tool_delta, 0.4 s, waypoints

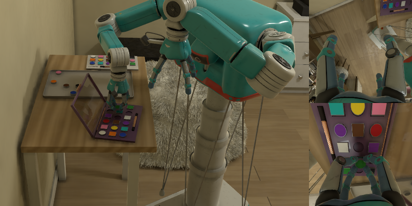R -91 871 1394, 0 100 0, -64 0 77, 22, tips 0 -17 123, 17 0 123, 0 18 123, -18 0 123. L 86 552 1045, 0 100 0, -54 0 84, 126, tips 0 73 123, 73 0 123, 0 -73 123, -73 0 123. Base. Camera 911, 3 52 85, 100 -6 0

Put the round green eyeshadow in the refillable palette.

R517476515500501500485t500504498i495500498m500495498r505500498 L500500500 B500500500
